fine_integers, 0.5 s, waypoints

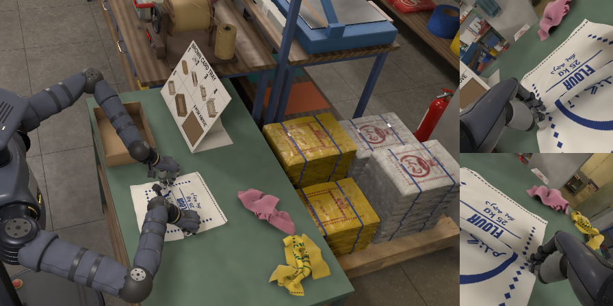R 582 -133 857, 3 0 -100, 100 -1 3, 0, tips 15 38 124, 24 47 125, 6 47 125, -10 43 56, -22 42 51. L 582 99 858, 2 0 -100, -100 1 -2, 0, tips 15 -35 125, 24 -49 125, 6 -49 126, -11 -43 56, -22 -42 51. Base. Camera 226 -1037 2270, 33 62 -72, 93 -36 11
58203,-13290,85704,22189,21947,309,0,1484,3787,12387,2392,4712,12470,611,4678,12492,-1042,4327,5615,-2187,4152,5067,58168,9855,85784,-21985,22269,-275,0,1504,-3483,12474,2381,-4855,12518,628,-4890,12619,-1056,-4327,5606,-2188,-4193,5075,0,0,0

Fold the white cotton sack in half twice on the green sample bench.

58187,-13460,85107,22193,21937,253,0,2080,7950,9904,1605,2676,11357,304,2688,11088,-1063,4353,5607,-2133,4115,5129,58286,10106,85218,-22009,22229,-229,0,1707,-5386,11672,2283,-4863,12320,628,-4885,12114,-956,-4127,5906,-2088,-4093,5375,-1,-3,1
